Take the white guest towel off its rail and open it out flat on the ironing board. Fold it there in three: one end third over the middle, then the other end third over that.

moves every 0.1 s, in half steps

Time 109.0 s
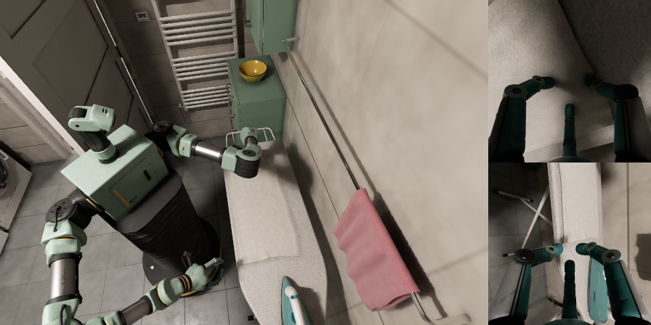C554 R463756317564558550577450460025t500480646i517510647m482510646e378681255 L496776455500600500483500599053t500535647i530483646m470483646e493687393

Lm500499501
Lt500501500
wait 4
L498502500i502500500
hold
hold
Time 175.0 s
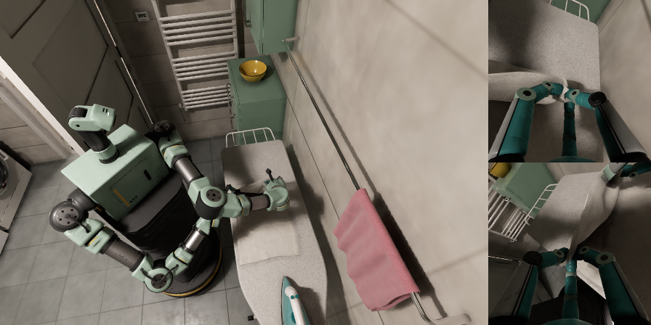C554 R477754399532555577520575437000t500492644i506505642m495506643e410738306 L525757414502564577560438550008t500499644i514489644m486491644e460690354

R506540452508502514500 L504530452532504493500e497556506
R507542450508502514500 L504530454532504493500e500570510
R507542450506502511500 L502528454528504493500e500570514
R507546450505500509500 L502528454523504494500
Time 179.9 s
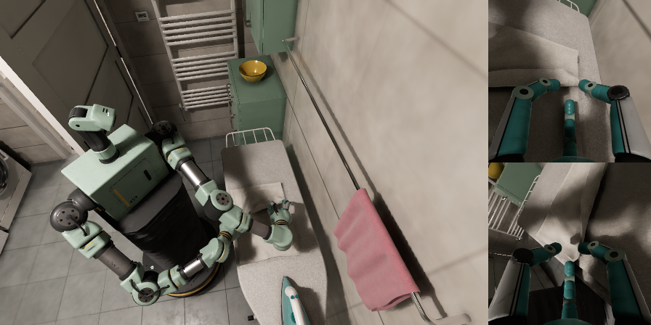C554 R478771374526554580510581442030t500477647i520512646m480512647e400742296 L531767386508554584559430540034t500525646i522487647m478488647e465706360

R481484444 L507482446459500503500
R483480446 L507480450461500503500
R485478457 L505482462467500504500
R487480467 L503484470473500503500
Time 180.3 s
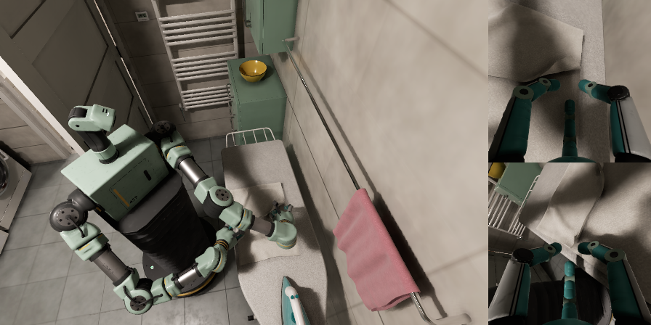C554 R476768365526554580510581442030t500477647i520512646m480512647e396740290 L532765377507571570560441554034t500525646i522487647m478488647e466697358

R491486480 L501488484482500501500
hold
hold
hold
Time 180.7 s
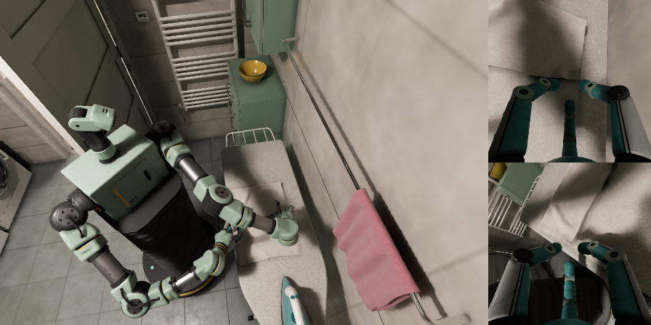C554 R475767362526554580510581442030t500477647i520512646m480512647e395739288 L533764375506576564560446558034t500525646i522487647m478488647e466693358

hold
R498496498495496495500t500491500i507504500m492504500 L498496500498504502500t500507500i505497500m495497500
R499494492491490492500 L499496496497508506500
R500490488484482487500 L499494492495512507500t500505500
R503488484480476484500t500498500 L500496488492516509500i502499500
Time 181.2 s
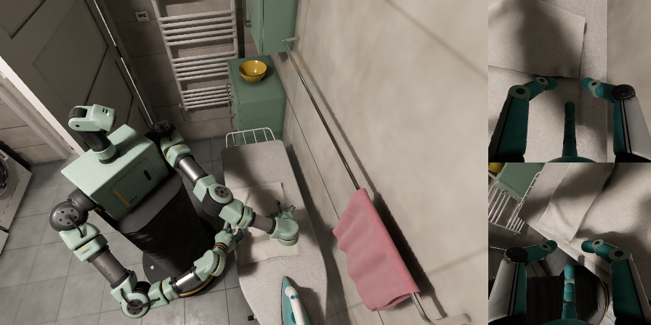C554 R475766361525556579515578440046t500469647i526515646m473515647e396738287 L533764374507577563563448557045t500531647i526485647m473485647e466692358

R503484482475472481500 L500494486490520510500
R503484480473472479500 L501494484490522510500
R502482480471470479500 L501492484490524512500
R502484480472470477500 L501494484488524512500e507478505
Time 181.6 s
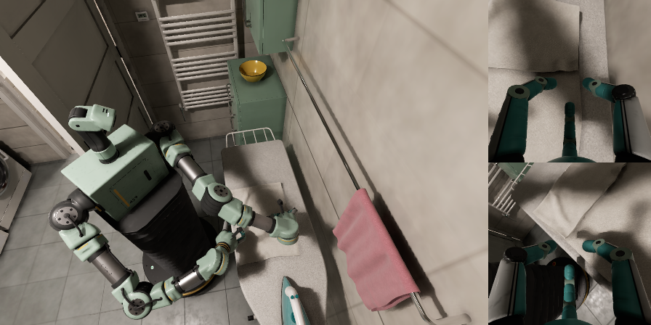C554 R476765358520565574533566433047t500468647i527516646m473516647e400732286 L534764371509581558572455552047t500531647i527484647m473485647e465689357

R502484480470470476500 L501494484488524512500
R502486480470470476500 L501494484488522512500
R501486482469470478500 L501494482490522510500
R502486480471470479500 L501494482490524510500
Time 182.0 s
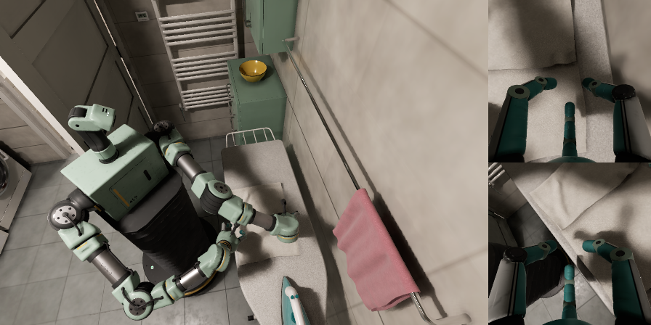C554 R476763354517574565553549431047t500468647i527516646m473516647e404727285 L535764367510585551582463545047t500531647i527484647m473485647e466685357

R503488480471470479500e520478502 L503494482490524510500
R503488480473470479500 L501496484488524512500
R503490482473470479500 L501496484488522512500
R505488483473468479500 L501494484488522512500
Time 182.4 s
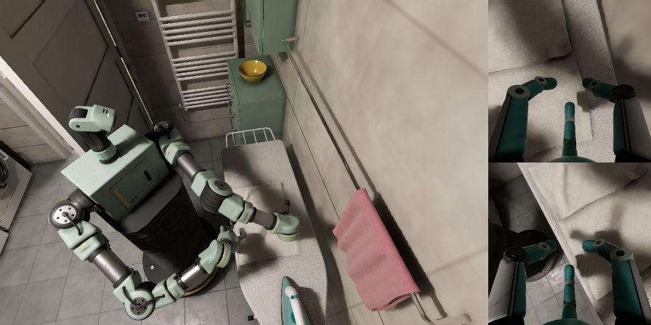C554 R477762350516581556569532435047t500468647i527516646m473516647e406723285 L535764364511589545589471535047t500531647i527484647m473485647e466682358

R505490485473466479500 L503494482490524510500
R505492483473466479500 L503496482490524510500
R505494483475464481500 L503496482490524510500
R503496482475464481500 L501496482488524510500
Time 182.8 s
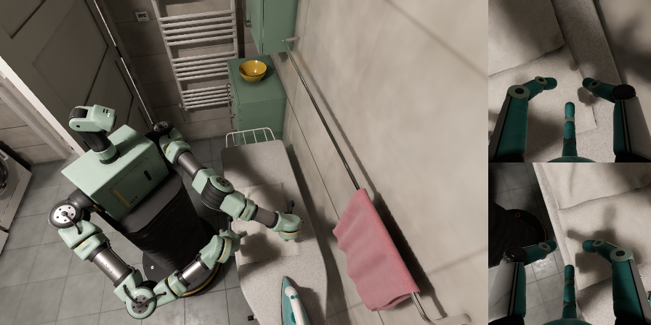C554 R478761347516587547583514446047t500468647i527516646m473516647e409719285 L536763361511592538595478525047t500531647i527484647m473485647e467680359

R505496483476462484500 L501496482488524510500
R505496485478462486500 L503496482488524510500e510510510
R507496485480460486500 L503496482490524510500e508516510
R507496485480460488500 L503496482490526508500e509514508
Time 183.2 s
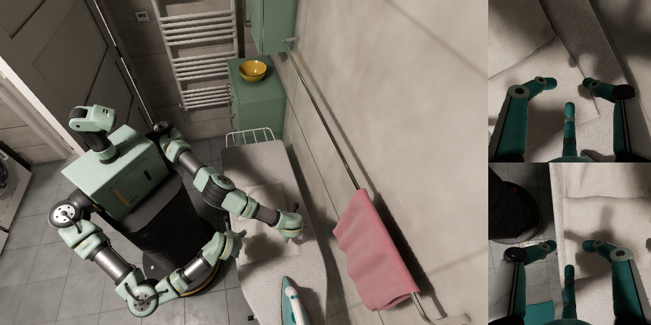C554 R479761344514591539593501464047t500468647i527516646m473516647e411717286 L537763357510595531598485513047t500531647i527484647m473485647e469680360

R507496483482458489500 L501496482490526508500e509514508
R505498483481458491500 L501498482491526506500e511514508
R507498485483458493500 L501498482491526506500e510510510
R507496485483456493500 L503496482489526506500e514506513
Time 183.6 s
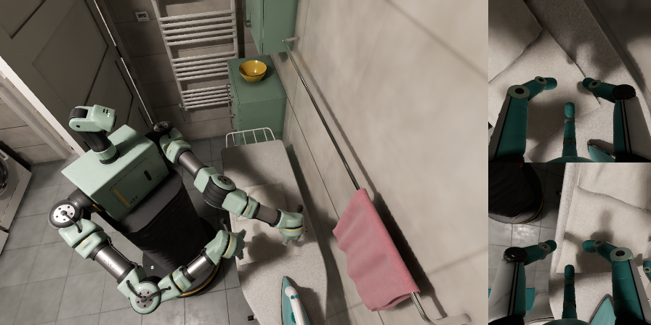C554 R481761341511594532599493487047t500468647i527516646m473516647e414715288 L538764354510596525599490499047t500531647i527484647m473485647e469680360

R507496485485456495500 L503496482489526506500e514508513
R507500485485456495500 L501500482489526506500e512516510
R506500487485456495500 L501500482491526506500
R508498487485456495500 L501498482491526505500
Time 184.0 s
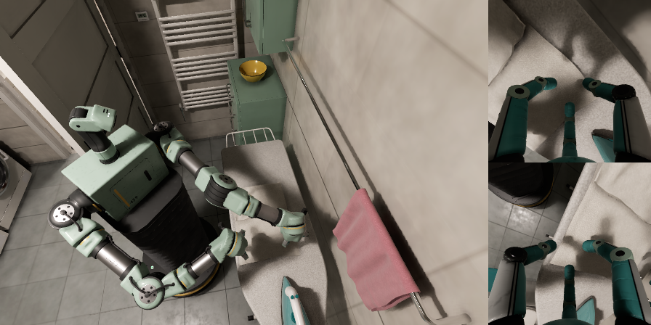C554 R482761338507596526599490513047t500468647i527516646m473516647e416712290 L539764350510598517599493485047t500531647i527484647m473485647e470680361

R507500485484456497500 L501500482491526505500
R508502487484456497500 L501500482491526505500e514520513
R508502487484456499500 L501500482491526505500e514522513
R508502487486456498500 L499500482489526504500e512526512
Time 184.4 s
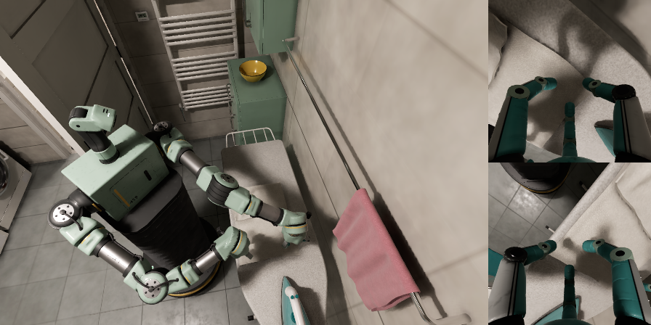C554 R484762336502598519592490538047t500468647i527516646m473516647e419711294 L540764347509599512595495471047t500531647i527484647m473485647e471681362

R508502487486456498500 L502500480489526504500e514524513
R506504487486456498500 L502500480489526504500
R506502487484454497500 L502498480491526505500
R508502487484456497500 L501498482491526505500
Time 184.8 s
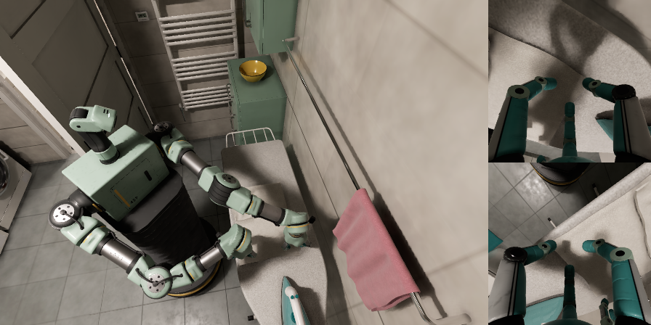C554 R486762334500599512580493560047t500468647i527516646m473516647e422710297 L541764343508600505590495457047t500531647i527484647m473485647e473683363

R506506489484456497500 L499504484491524505500
R508506491486460498500 L501502484491524505500e521532522
R506504491489464496500 L498500486491520503500e519532522
R503504492491472496500 L498500489493516503500
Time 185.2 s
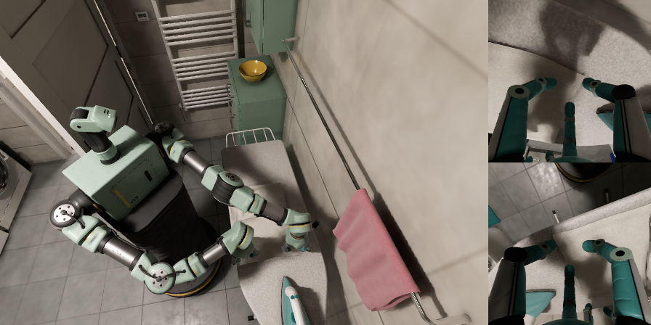C554 R487764332499600503563498577047t500468647i527516646m473516647e423711300 L541766340505600499584495446047t500531647i527484647m473485647e475686366

L497496493496510501500
R498498498
hold
L493496503
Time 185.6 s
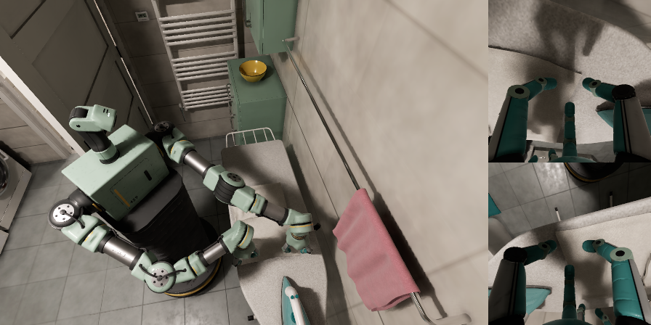C554 R488764331500600501558499582047t500468647i527516646m473516647e423710301 L542766339504600497581495442047t500531647i527484647m473485647e476687367

R498496500500500500500
hold
hold
R496496501
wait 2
L491494503
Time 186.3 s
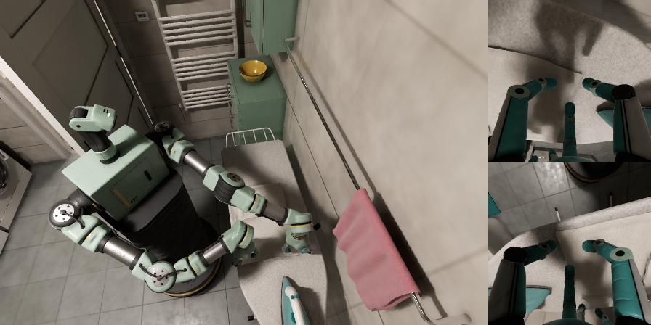C554 R488764331500600501558499582047t500468647i527516646m473516647e424710301 L542766339504600497581495442047t500531647i527484647m473485647e476687367

hold
hold
L491496503
hold
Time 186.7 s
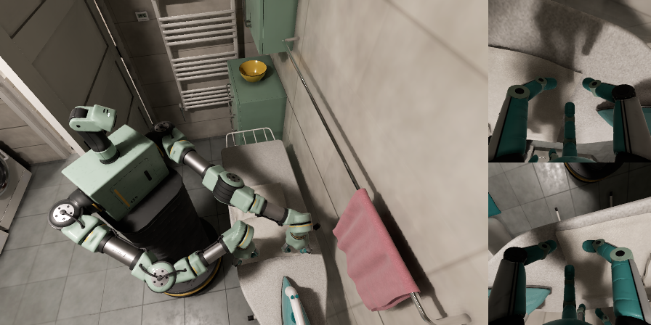C554 R488764331500600501558499582047t500468647i527516646m473516647e423710301 L541766339504600497581495442047t500531647i527484647m473485647e476686367

hold
hold
R494514497500504500500 L493510505500508500500
R491530494500506500500 L493526507502516500500
R489546492500506500500 L493540507502518500500
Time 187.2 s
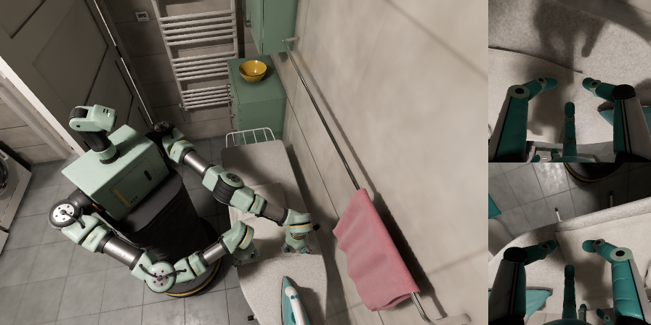C554 R487766331500600501559499581047t500468647i527516646m473516647e423711301 L541767339504600497580495440047t500531647i527484647m473485647e476687367

R491546492 L495544505502516500500
R493540495 L495536503500510500500
R494528499 L495526503
R496516499 L493514503
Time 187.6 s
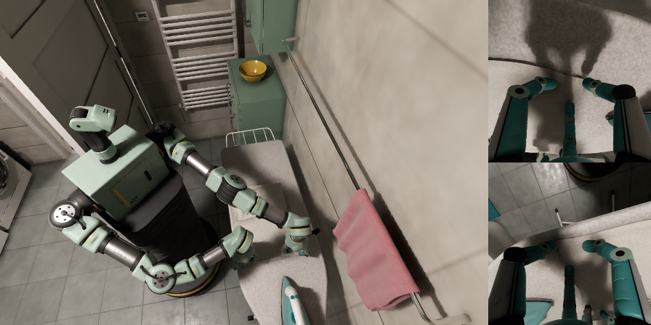C554 R487774330500600501560499580047t500468647i527516646m473516647e422716301 L541774339503600498575496434047t500531647i527484647m473485647e478693370

hold
hold
hold
L491496505
R496500501 L491498505
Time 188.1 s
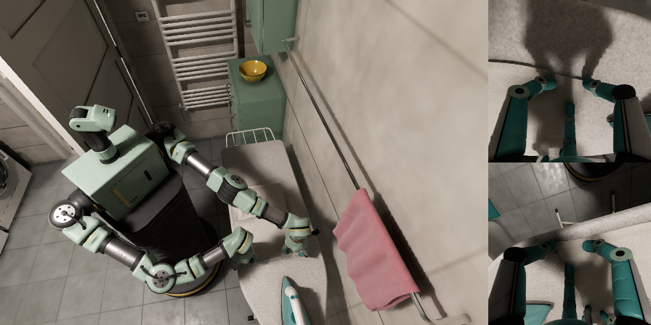C554 R487775330500600501560499580047t500468647i527516646m473516647e421717301 L541775339504600498575496434047t500531647i527484647m473485647e478695370

R496502501 L491500505
R496504501 L493502503
R496506499 L493504503m500499500
R498506500 L493506503
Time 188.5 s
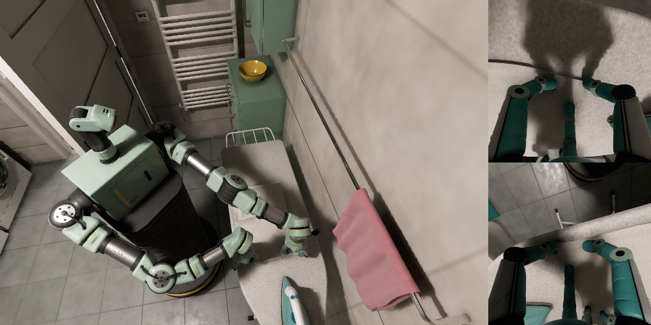C554 R487776330500600501560499580047t500468647i527516646m472516647e421717302 L541776339504600498575496434047t500531647i527484646m473484646e478695371

R498506500 L491504505
R498506500
R498506500
Ri500500501
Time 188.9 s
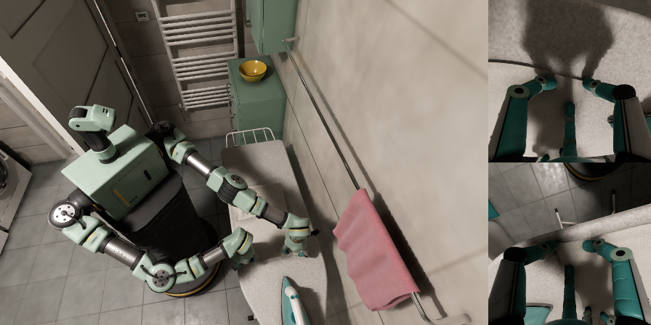C554 R487776330500600501560499580047t500468647i528516646m473515646e421718302 L541776339504600498575496434046t500531647i527485646m473485646e478696371

hold
R496504499m500501501 Li500499501m499498501
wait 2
Rt500504500i496499500m503499500 Lt500496500i496501500m503501501
R496504501t500505500i496498500m504498500 Lt500495500i495502500
R498504502t500505500i495498500 L491504505t500495500m504502500
